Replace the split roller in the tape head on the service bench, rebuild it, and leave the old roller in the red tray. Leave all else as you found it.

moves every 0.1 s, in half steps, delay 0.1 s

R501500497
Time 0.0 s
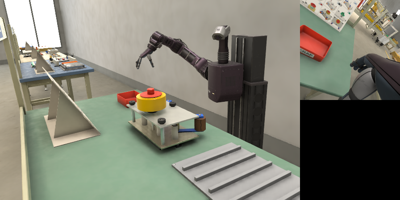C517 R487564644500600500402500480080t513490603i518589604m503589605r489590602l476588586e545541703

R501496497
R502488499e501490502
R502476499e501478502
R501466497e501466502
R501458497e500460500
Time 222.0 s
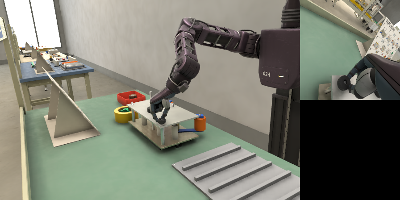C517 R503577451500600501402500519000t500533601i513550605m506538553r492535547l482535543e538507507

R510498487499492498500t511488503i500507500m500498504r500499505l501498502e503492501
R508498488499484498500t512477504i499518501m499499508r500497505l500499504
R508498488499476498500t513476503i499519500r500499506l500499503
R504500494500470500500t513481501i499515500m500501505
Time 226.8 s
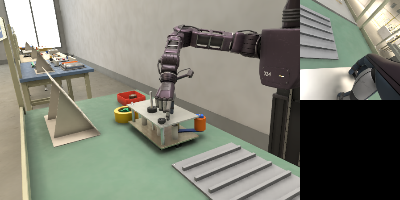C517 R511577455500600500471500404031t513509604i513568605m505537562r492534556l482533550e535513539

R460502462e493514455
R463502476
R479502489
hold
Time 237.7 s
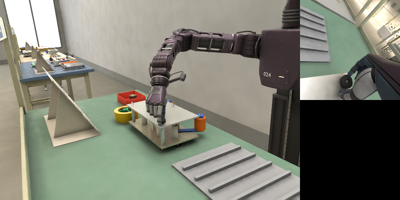C517 R504577449500600500471500404018t513517604i513560605m505536562r492534555l482533550e533517531

Rt500504500i500495500
Rt500504500i500495500
Rt500501500i500498500
Rt500508498i501491497m500500499r500500499l500500499
Rt501516495i502483494m500500497r500500497l500500498
Rt502520493i503479492
R502500499500512500500m500500497l501500498e502482495
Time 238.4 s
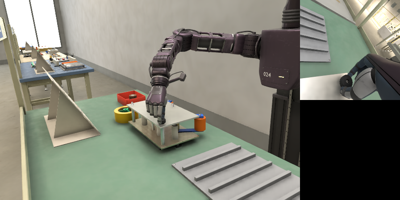C517 R504577449500600500471500404012t512521604i512555605m505536560r492534553l482533548e533517531

R502498499500534500500t502520494m500500497r500500498l501500498
R503498501503552501500r500500498e508460486
R503498501501558502500t504520494m500500497r500500498l500500498e504478488
R503498501500558500500
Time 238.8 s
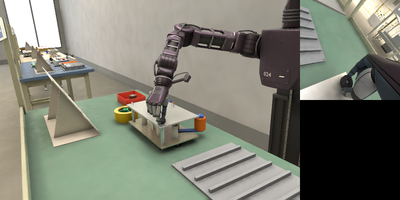C517 R504578449500600501443501418011t509522604i512555605m505536557r492533551l483533546e534511529

R504498499500558500500t508520494m500500497r500500498l500500498
R504498499500560500500
R506498498500560500500
R506498498500552500500t512519494m500501499r500501499l500501499e505490464
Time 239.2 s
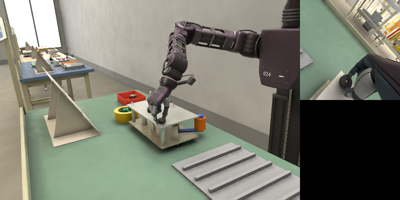C517 R503578450501600500414501448009t506523603i513554605m505536554r492533549l482533544e535509524

R509496495501536502500
R508496493501524502500
R510498492500520500500t513518494i503483494m500501499r499501499l500501499
R509498490499518498500
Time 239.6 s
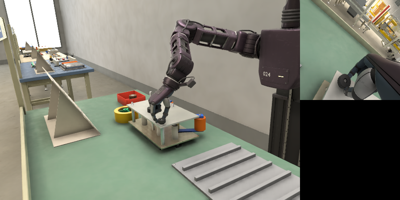C517 R503578450500600500405500468007t506525603i513552604m505537553r492534548l482534543e536508520

R509496490499518498500t508517495
R509496490500518500500
R509498490500520500500i503483493r500501499
R510496492500520500500
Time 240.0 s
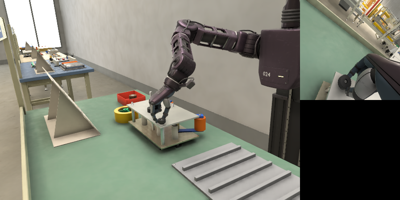C517 R503578450500600500402500479007t503526602i513552604m505538552r491535547l482535543e536508518

R510496492499520498500
R510498492501518497500
R510496492502518499500e508490476
R510496492500528500500e510488466
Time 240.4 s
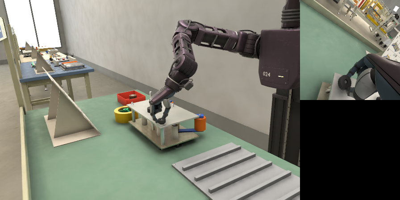C517 R503578450500600500400500493005t501527602i515552604m505538552r491536547l482535543e536508515

R510496492499542498500e510496460
R510498492499542498500
hold
hold
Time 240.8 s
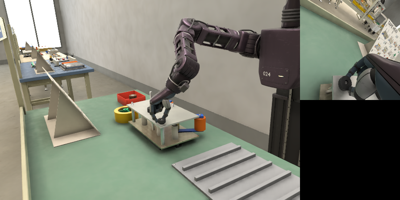C517 R503578450500600500402500518002t498529601i515551604m505538552r491536547l482535543e538507508

hold
R510496492t515509499i501487495m500500501r500500501l500500501
R510494492t513498502i499499499m500499504r500500503l501499503
R510496492501494497500t511485503i498513501m500498507r500498506l501498506
R508498493501488497500t510481503i498518501m500500505r500499504l500499503
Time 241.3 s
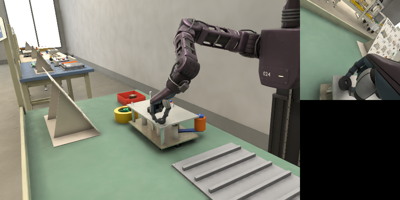C517 R503577450500600500401500517009t501524602i515555605m505537556r492535550l482534546e538507508

R505500496500478500500t513482502i497517500m500500505l500500502
R502500499500470500500t507490501i498509500m500500504r500500502l500500501
R503498501500466500500t504496501i499502500
R503498501500462500500t501500500l500500501
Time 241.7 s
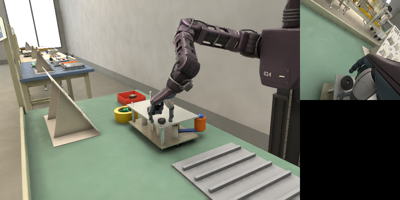C517 R504577449500600500400500497034t513507604i512571605m505536562r492534553l482533548e537507512

R504498499500462500500r500500502l500500501
R504498499500462500500l500500501e497496525
R504498499500462500500t499501500l500500501
R503500501500462500500
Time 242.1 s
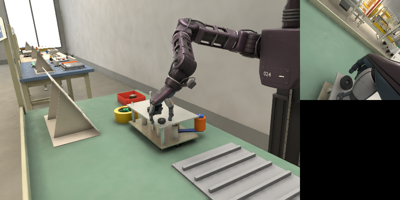C517 R504577449500600500405500470032t513508604i512570605m505536562r492534555l482533549e536506518

R502498499500462500500
R502500499500464500500
R504500499500462500500
R504498499500462500500
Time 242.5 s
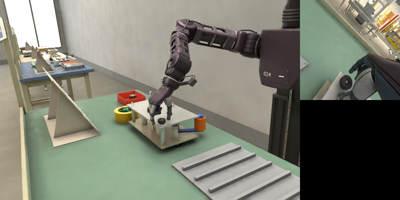C517 R504577449500600501417500445031t512509604i512570605m505536562r492534555l482533549e535508524

R502498499500462500500e499502520
R502500499499462498500
R502500499499464498500
R503498501500462500500
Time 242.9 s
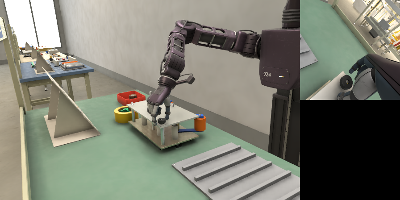C517 R504577449501600500432501426031t512509604i512570605m505536562r492534555l482533549e535508527

R503498501500462500500
R504498499500462500500
R502500499498464501500
R502498499498466501500e496518506
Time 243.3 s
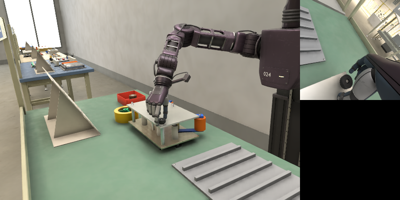C517 R504577449500600500457500410031t512509604i512570605m505536562r492534555l482533549e534513530

R502498499500474500500
R504498500501480502500
R506498517
R505496535500496500500
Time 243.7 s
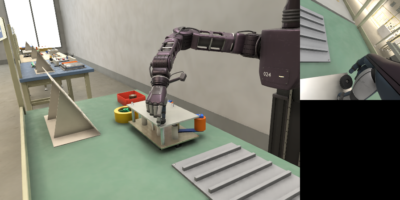C517 R504577450500600500471500404031t512509604i512570605m505536562r492534555l482533549e534516532

R498496535
R491498527i500499500
R493500526i500495500
R504500533i500493500
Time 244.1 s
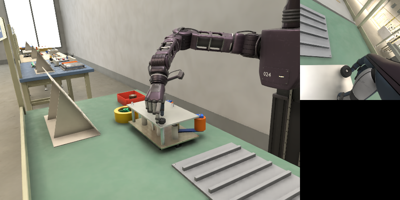C517 R502577457500600500471500404033t512509604i512574605m505536562r492534555l482533549e534516538

R526498535i501493500
R548498524
R557498491
R545498457i500501500e498480467
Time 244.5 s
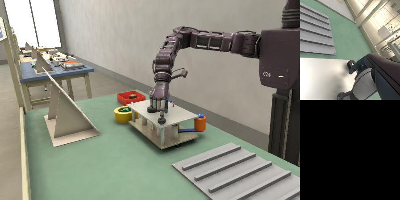C517 R508577462500600500471500404030t512509604i513567605m505536562r492534555l482533549e535515544

R510500443i500502500
R474500450i500503500
R460500481
R466500511i500501500
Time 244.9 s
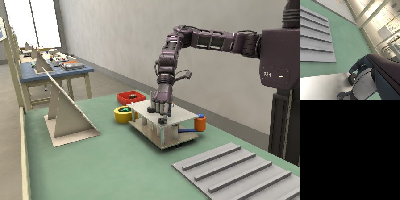C517 R507577452501600500471501404031t512509604i513570605m505536562r492534555l482533549e534515535

R474498523
R482498524
R490498530i499493500
R502500533i500492500
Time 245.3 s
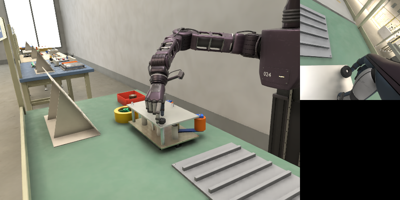C517 R502577457500600500471500404034t512509604i512575605m505536562r492534555l482533549e534517538

R526498535i500492501
R548498524i501493501e510476532
R556498489i501498500e505474502
R545498455i501502500
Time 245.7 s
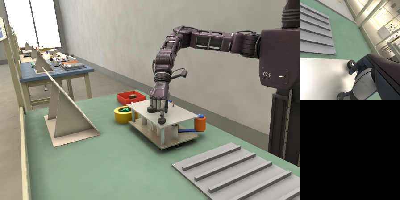C517 R510577461500600500471500404030t512509604i512566606m505536562r492534555l482533549e535513543

R508500443
R476500449
R460502464i500501500
R463502476
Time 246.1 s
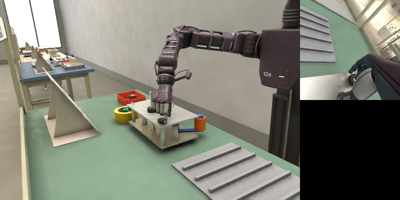C517 R508577451501600500471501404031t512509604i513569606m505536562r492534555l482533549e534514536

R478502487
hold
R502498499
hold
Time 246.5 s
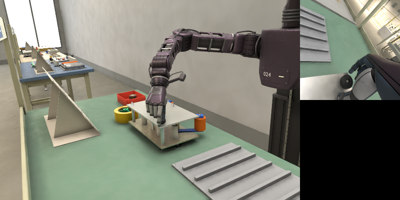C517 R504578449500600500471500404031t512509604i513569606m505536562r492534555l482533549e533517531

hold
Rt501505500i500496500
hold
Rt500505500i499495500
Rt500504500i500495500
Rt500504500i500495500
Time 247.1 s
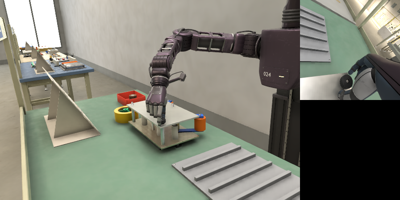C517 R504577449500600500471500404025t513514604i513566606m505536562r492534555l482533549e533517531

Rt500504500i500494500
Rt500504500i500494500
Rt500504500i500494500
Rt500504500i500494500
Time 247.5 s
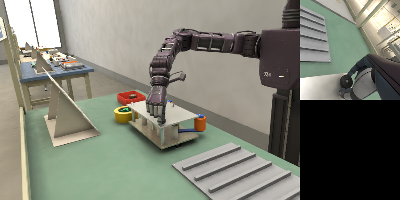C517 R504577449500600500471500404017t513518604i513559606m505536562r492534555l482533549e533517531

Rt500504500i500499500
Rt500505499i501492498
Rt501518494i503479492m500500498r500500498l501500499
Rt503530488i506468485m500500497l501500498
Rt504533485i507466482r500500498
R502498499500506500500t504533485m500500497r500500498l500500498
R502498499500516500500r500500498l500500498
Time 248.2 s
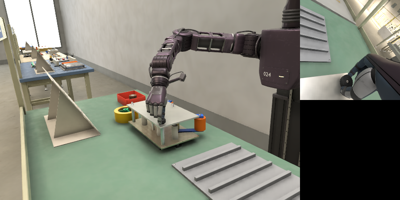C517 R504578449500600500471500404011t512522604i513555605m506537559r492534553l482533548e533517531

R502498499500524500500m500500497r500500498
R502498499501530502500r500500498l500500498e506464489
R502498499501528502500
R500498500500520500500t508533485m500500498r500500498l500501498
